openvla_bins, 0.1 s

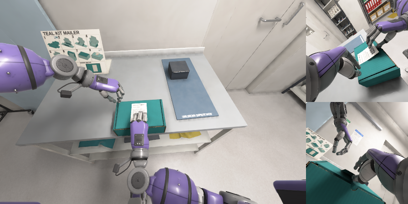R -63 73 490, -1 -38 92, -1 -92 -38, 18, tips 15 29 124, 21 62 125, 3 62 125, -12 62 122. L -169 -8 511, 7 57 82, -98 21 -6, 4, tips 15 -37 125, 21 -56 126, 4 -56 125, -12 -57 121. Base. Head 0 54. Camera 1374, 0 -58 -81

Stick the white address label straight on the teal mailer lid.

128 128 128 128 128 128 48 128 128 128 128 128 128 128 128 128 128 128 128 128 128 128 128 128 128 10 128 128 128 128 128 128 128 128 128 128 128 128 128 128 128 128 128
